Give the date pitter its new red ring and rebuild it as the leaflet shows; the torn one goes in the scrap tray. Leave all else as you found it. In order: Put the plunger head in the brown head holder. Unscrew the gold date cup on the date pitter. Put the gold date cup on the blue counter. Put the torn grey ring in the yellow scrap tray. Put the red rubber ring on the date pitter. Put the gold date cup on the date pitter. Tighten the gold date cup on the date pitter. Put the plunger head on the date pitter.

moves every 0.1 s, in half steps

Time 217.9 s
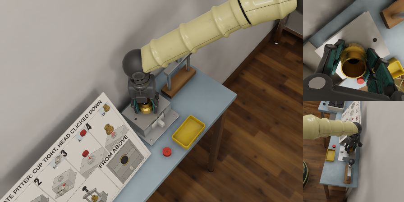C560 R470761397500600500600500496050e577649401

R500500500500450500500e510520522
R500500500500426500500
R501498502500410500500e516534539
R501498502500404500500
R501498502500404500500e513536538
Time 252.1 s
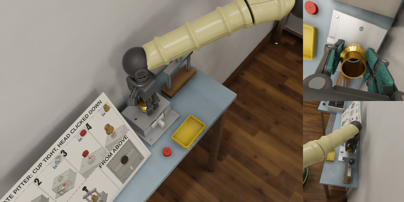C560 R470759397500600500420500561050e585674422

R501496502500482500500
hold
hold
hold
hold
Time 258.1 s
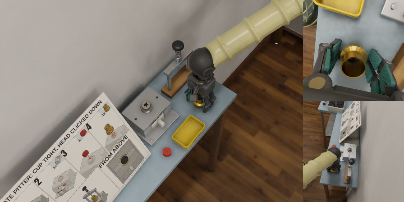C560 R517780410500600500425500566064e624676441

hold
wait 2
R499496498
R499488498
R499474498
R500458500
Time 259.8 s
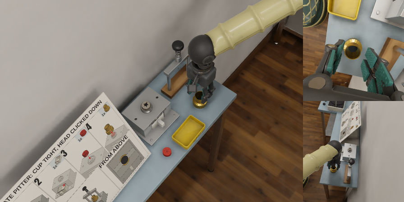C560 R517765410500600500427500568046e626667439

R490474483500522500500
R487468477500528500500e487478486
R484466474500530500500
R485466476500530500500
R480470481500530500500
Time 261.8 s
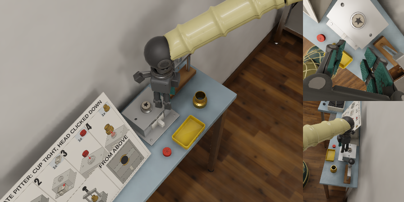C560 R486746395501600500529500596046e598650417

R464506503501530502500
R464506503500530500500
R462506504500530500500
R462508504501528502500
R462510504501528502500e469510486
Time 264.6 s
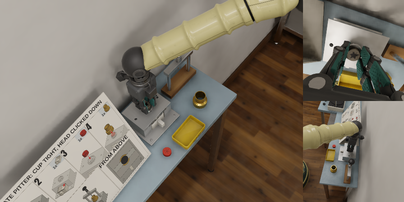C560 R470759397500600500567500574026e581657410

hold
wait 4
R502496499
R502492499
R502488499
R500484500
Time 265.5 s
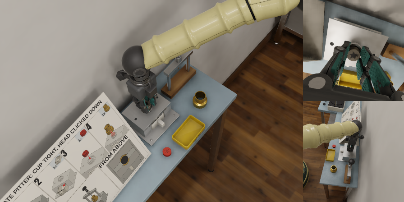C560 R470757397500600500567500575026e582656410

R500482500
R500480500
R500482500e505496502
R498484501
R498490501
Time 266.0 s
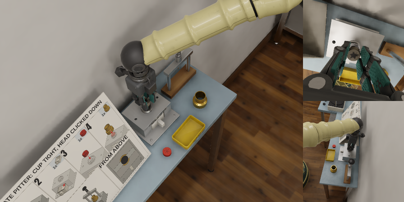C560 R470752397500600500567500574026e583654410

R500494500
R500496500
R500498500
hold
hold
R514500491
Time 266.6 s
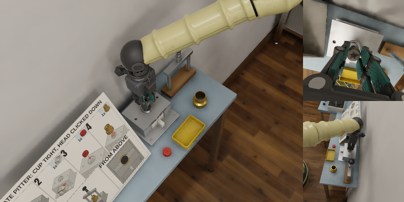C560 R470752397500600500567500575026e583654410

R530500484
R550498475e535474508
R563498469
R568504466500500500500
R567508465e542472509
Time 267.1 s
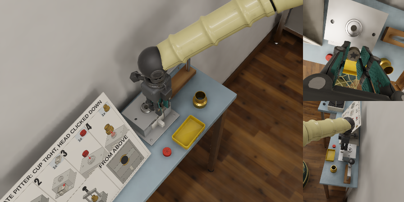C560 R484752390500600500567500575026e592646411

R566514467
R565520470
R562528472e529488506
R555536472
R540552482
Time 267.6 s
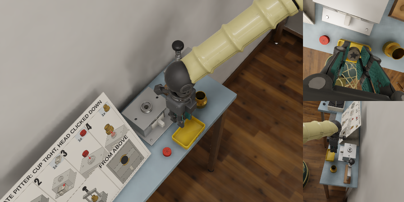C560 R501759382500600500567500574026e601641412

R526564486e487516506
R516554486
R511532491
R506514495
hold
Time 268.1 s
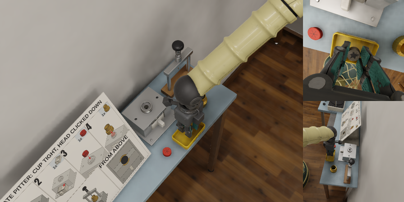C560 R505770379500600500567500574026e598644413

hold
hold
hold
R500502500
R500504500
R500506500
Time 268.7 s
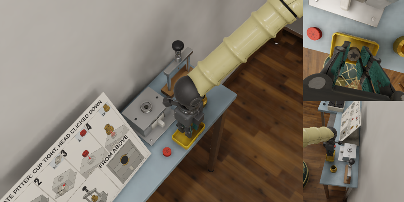C560 R505771379500600500567500575026e598644413

R502508499
R500510500
R500512500
R500510500
R502510499
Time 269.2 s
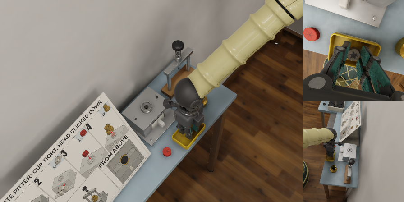C560 R505774379500600500567500574026e597645413

R502510499e498508505
R500510500
R500510500
R500510500
R500510500
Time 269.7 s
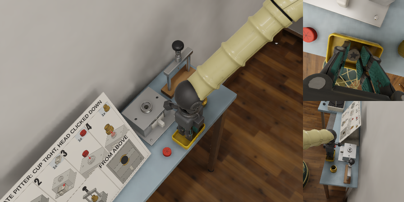C560 R505777379500600500567500575026e596647413

R500510500
R500508500
R500500500
hold
hold
hold
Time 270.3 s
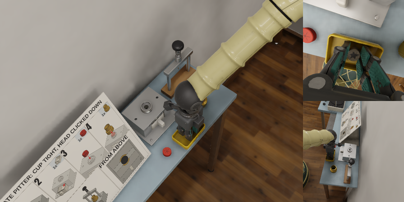C560 R505777379500600500567500575026e595647413

hold
hold
R501500497500500500516
hold
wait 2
R498498501
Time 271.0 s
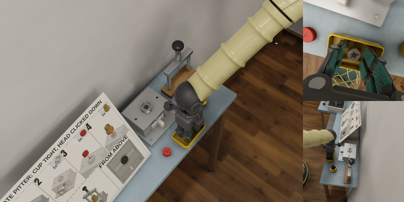C560 R506777379500600500567500575042e595647413

hold
R500492500
R500482500
R501470497
R499460498
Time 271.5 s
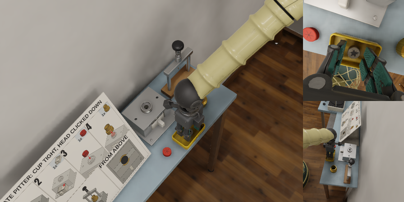C560 R505773379500600500567500574042e597645413

R497460499e515488500
R499478498
hold
hold
hold
hold
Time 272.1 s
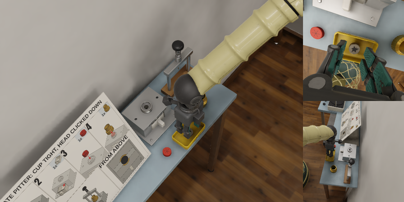C560 R505768379500600500567500575042e599643412

hold
R500502500
hold
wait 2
R493498494
R483496486
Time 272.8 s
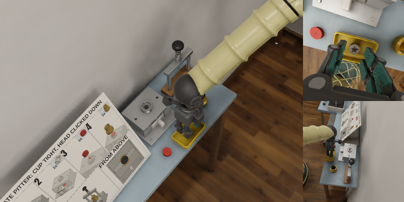C560 R505768379500600500567500575042e598643412

R473496475
R464496466
R459496464e463508482
R459498464
R461504467
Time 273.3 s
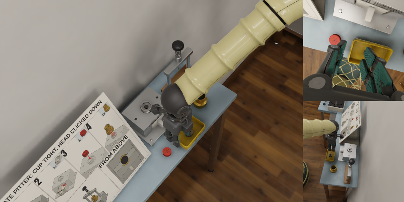C560 R495767371500600500567500574042e589644407

R460508466
R463514467e460520481
R467522471
R481522482
R491516491
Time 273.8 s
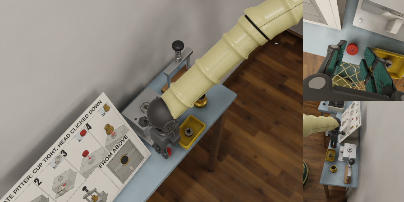C560 R486772363501600500567499574042e579648402

R498508496
hold
R500500500
hold
hold
R500502500
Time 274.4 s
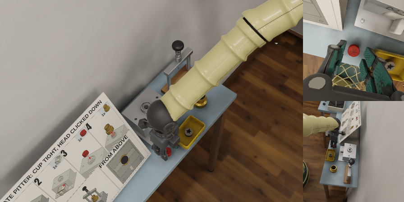C560 R486773362500600500567500575042e579649401

R500506500
R500514500
R500518500
R500518500
R501516502
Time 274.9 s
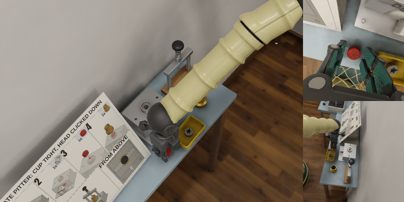C560 R486777362500600500567500575042e577650401

R500514500
R500510500
Re500508504
hold
hold
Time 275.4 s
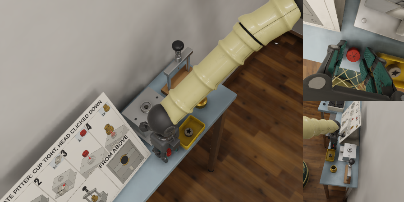C560 R486779362500600500567500575042e576652402

hold
R499500498500500500480
hold
hold
hold
hold
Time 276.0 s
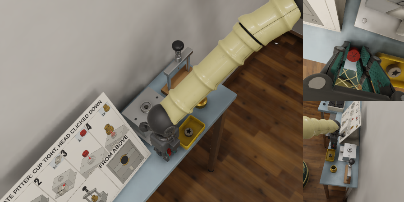C560 R486779362500600500567500575026e576652402

hold
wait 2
R503488501
R503472501
R498454501
R497442503e521478503
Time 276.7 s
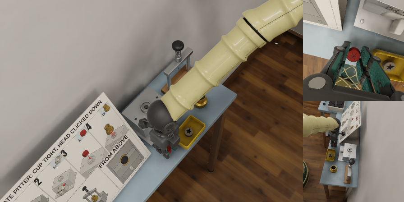C560 R486772363500600500567500574026e579649401

R497438517
R498440529
R497442537e532486516
R494446540
R483464550
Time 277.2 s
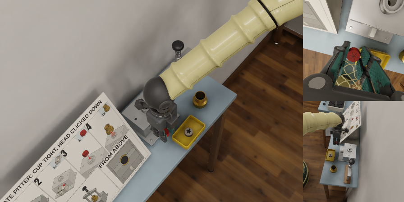C560 R485756372500600500567500575026e587644404

R472480559e503516516
R470486560
R475484560
R473486556e497518512
R467496557
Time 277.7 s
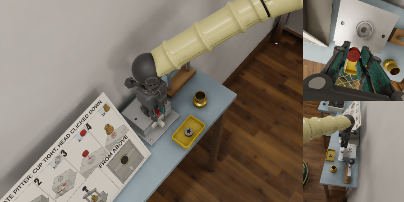C560 R477752388500600500567500575026e587649408

R462510557
R464516552e480536509
R477520531
R492520510
R498512501
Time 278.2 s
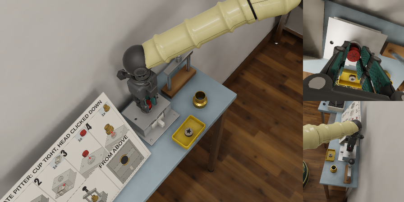C560 R471757397500600500567500575026e583656410

hold
R500500500
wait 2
R500500500
R498500501
R495502503
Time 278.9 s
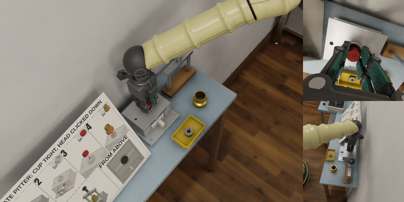C560 R471757397500600500567500575026e582656410

R495502503
hold
hold
hold
R499500498
R499502498
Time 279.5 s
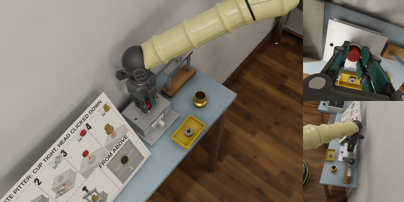C560 R470757397500600500567500575026e582657410

R499504498
R499504498
R500504500
R500504500
R500504500
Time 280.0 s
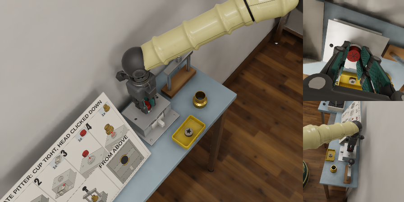C560 R470759397500600500567500575026e581657410

R500504500
hold
R500502500
R500504500
R500504500
R500500500
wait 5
R500500500500500500520
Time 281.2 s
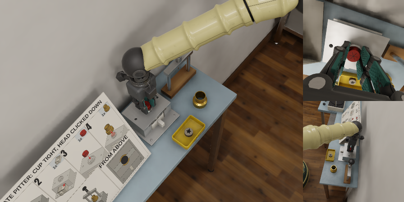C560 R470759397500600500567500575026e581657410

hold
R499500498
hold
hold
R500498500
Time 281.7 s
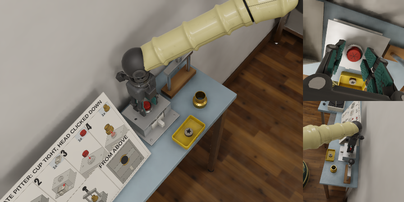C560 R470759397500600500567500575046e581657410

R500494500
R500482500
R499470498
R501458497
R502454499
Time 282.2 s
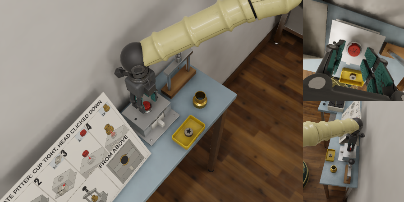C560 R470752397500600500567500575046e582654409

R503470501
hold
hold
hold
R508496498500494500518e506504508
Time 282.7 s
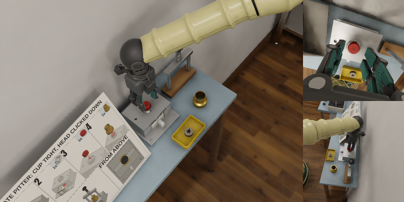C560 R470749397500600500566500575046e583652408

R516496497500488500500
R525496493500480500500
R533494489500472500500
R539492489500470500500
R544492491500470500500e537494523
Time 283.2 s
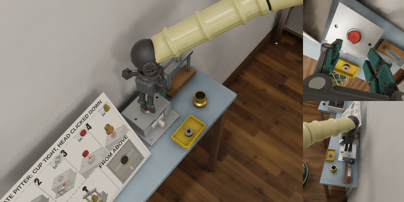C560 R478748395500600500548500588064e590650412

R543494493499470498500
R541496494499470498500
R537498498500472500500
R536502501500472500500
R535506508499470498500e530512528
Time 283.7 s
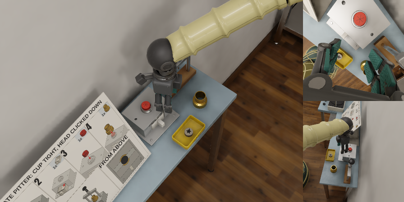C560 R489748394500600500521500598064e599649417

R534510511499470498500
R532512512500470500500
R531508510500470500500
R532506512500470500500
R532508512499472498500e531514523
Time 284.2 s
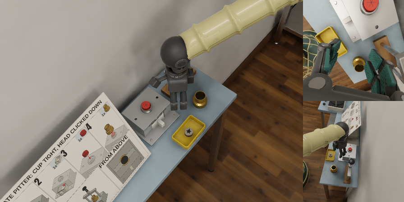C560 R498750398500600500493500600064e608652424

R534508511499472498500
R534510511500470500500
R533508509500470500500
R533506509500470500500e529516520
R531508510500470500500
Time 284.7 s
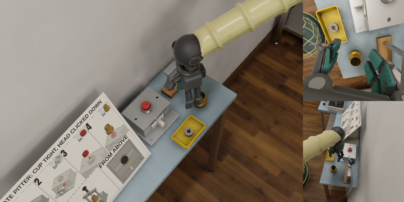C560 R506752400500600500468500595064e616656430

R533510514500470500500
R527518516502470499500
R522528519501470497500e520528519
R517534523499470498500
R516532526500472500500
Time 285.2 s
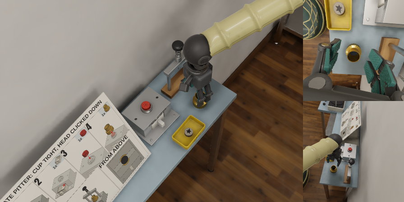C560 R514759406500600500440500580064e623662435

R515530524501472502500
R515532517500472500500
R511526515500478500500e509524516
R507516510500486500500
R505506502
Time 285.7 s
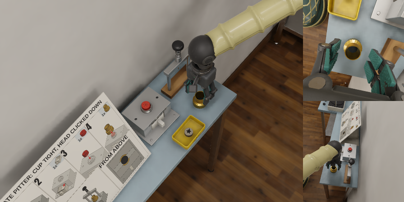C560 R517766410500600500426500567064e627668439

R502502499
hold
hold
R500504500
R500510500
R500522500
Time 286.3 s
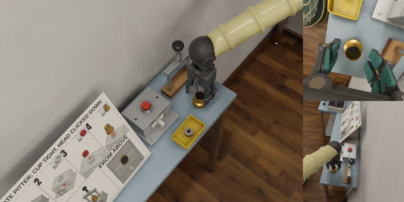C560 R517767410500600500426500567064e627668439

R500530500
R499536503e494520505
R499536503
R501536502
R501534502e494518505
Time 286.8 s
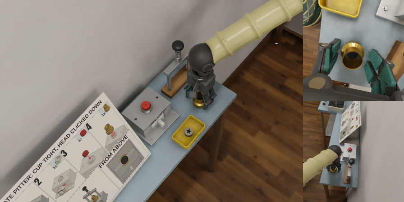C560 R517776411500600500426500567064e624672440

R501526502
R501516502
R502506499
R501502497
hold
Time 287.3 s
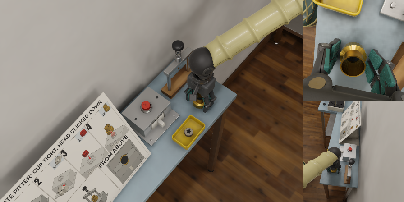C560 R517780411500600500426500567064e624675441

hold
R500500500500500500479
hold
hold
hold
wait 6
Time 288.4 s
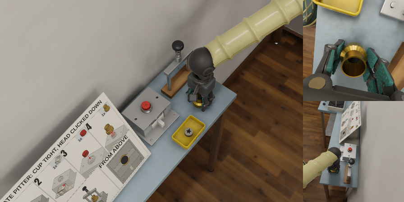C560 R517780411500600500426500567050e624675441

R497486499
R497472499
R494454496e506482495
R489442490
R480440481500502500500
